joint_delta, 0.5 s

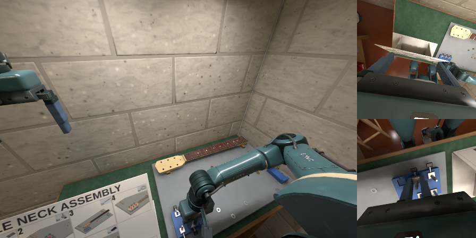R joints 60 52 -100 131 -120 72 84, 250 -145 50, -10 13 -99, 2 99 12, 19. L joints 122 42 -91 98 117 -106 60, 414 184 448, 0 0 -100, 0 -100 0, 110. Torso joints 442. Base. Head -22 32. Camera 112 -33 608, 79 -32 -53, -37 -93 0

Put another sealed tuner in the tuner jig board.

R492452478520405577586490 L500500500499500500500500 B500500500
